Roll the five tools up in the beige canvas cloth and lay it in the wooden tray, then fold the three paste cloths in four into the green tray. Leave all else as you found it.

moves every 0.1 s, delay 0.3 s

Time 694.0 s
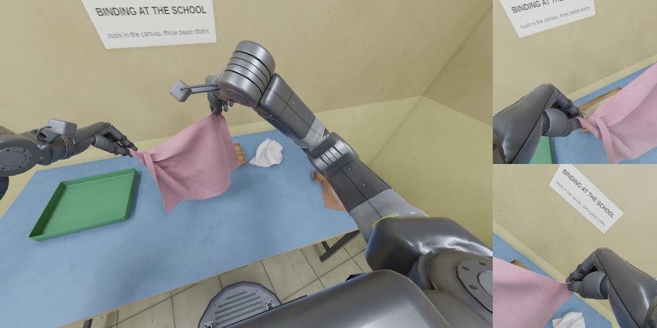C546 R477559355487593534463463585000t514543625i523549625m504550625r488547622l472550610e554575325 L417583335541587526516521404000t514460625i521448626m503450626r488453621l472451609e370583237

R494488494503502498500 L520526501500500480500
R494489494503502497500 L521527501500499480500
R493490494503502497500 L521528501499499480500
R492490494504502497500e491484502 L522528500499499480500
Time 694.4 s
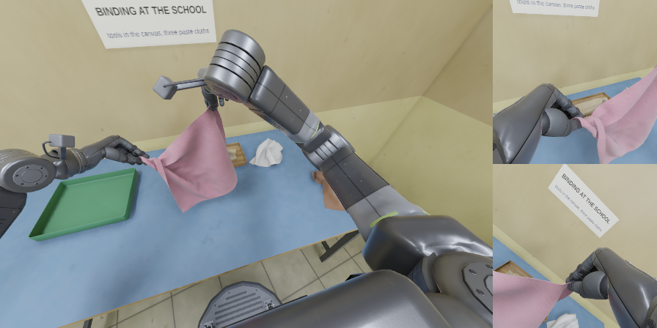C546 R475554353491591539463460584000t514543625i523549625m504550625r488547622l472550610e548570326 L424592335565572524520515403000t513459625i521448626m503450626r488453621l472451609e373591230

R492490493504502498500e490481501 L522527500500500480500
R491490492503503497500e491479502 L523528500500499480500
R492491493503503497500e490480501 L523529500500499481500
R492492494e491480500 L520526500499499483500
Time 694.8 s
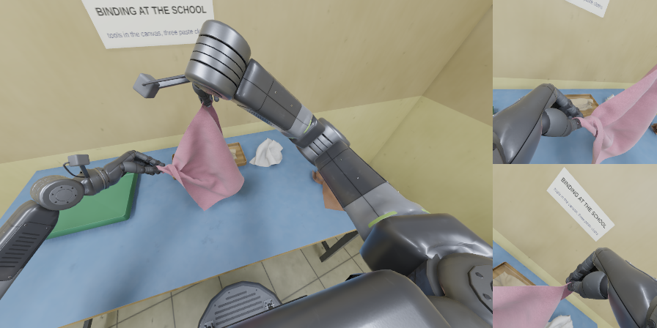C546 R471550351496590544464458583000t514543625i523549625m504550625r488547622l472550610e544564327 L433603336582551524524508403000t513459625i521448626m503449626r488453621l472451609e379602227

R493492495502501498500e494482500 L517521501499500485500
R496494496502501499500e497485500 L513515501500500489500
R498495497501501499500e498488500 L510511501500500493500
Re499494500 L505505500
